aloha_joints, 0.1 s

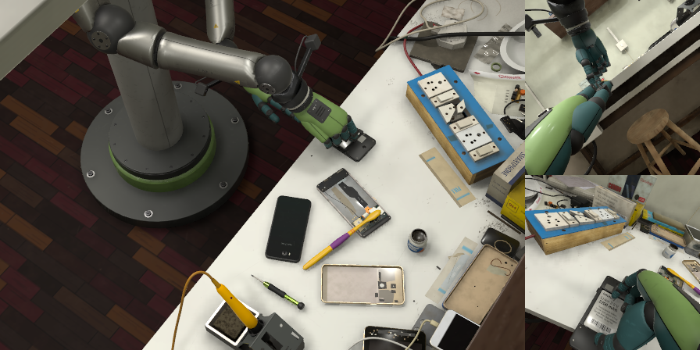R joints 39 -1 -29 53 20 -49 25, 685 -4 772, -3 31 -95, 100 7 -1, 39, tips 15 9 124, 15 83 125, 6 44 74, -10 40 66, -21 39 59. L joints 12 1 -51 56 -96 -45 121, 545 -7 664, 70 -3 -71, -71 4 -70, 30, tips 55 -104 74, 27 -143 97, 5 -154 102, -18 -145 98, -40 -123 85. Camera 1234 -752 2104, -38 36 -85, 75 66 -6
[0.205, 0.022, -0.897, 0.970, -1.669, -0.778, 2.106, 0.31, 0.055, -0.104, 0.074, 0.027, -0.143, 0.097, 0.005, -0.154, 0.102, -0.018, -0.145, 0.098, -0.040, -0.123, 0.085, 0.682, -0.009, -0.515, 0.930, 0.355, -0.855, 0.432, 0.41, 0.015, 0.009, 0.124, 0.015, 0.083, 0.125, 0.006, 0.044, 0.074, -0.010, 0.040, 0.066, -0.021, 0.039, 0.059]

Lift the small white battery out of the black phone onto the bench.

[0.206, 0.022, -0.897, 0.970, -1.669, -0.778, 2.106, 0.30, 0.055, -0.104, 0.074, 0.027, -0.143, 0.096, 0.004, -0.153, 0.102, -0.018, -0.145, 0.098, -0.040, -0.123, 0.085, 0.686, -0.011, -0.514, 0.918, 0.357, -0.845, 0.427, 0.36, 0.015, 0.014, 0.124, 0.016, 0.083, 0.125, 0.006, 0.044, 0.075, -0.010, 0.040, 0.067, -0.021, 0.040, 0.060]
